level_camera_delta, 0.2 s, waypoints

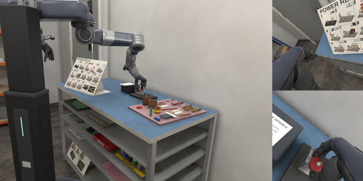R 45 370 1484, 4 100 3, 76 -5 65, 31, tips 15 23 124, 24 68 125, 6 70 125, -11 43 56, -22 42 51. L -684 162 1508, 0 100 0, -8 0 -100, 96, tips 15 12 123, 21 -106 124, 4 -106 125, -13 -107 122, -28 -104 102. Base. Camera 428, 1 25 97, 100 -4 0

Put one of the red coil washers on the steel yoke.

R500505499500500500485t501511498i499495499m500494498r500500500l501499501 L500500500500500500500 B500500500
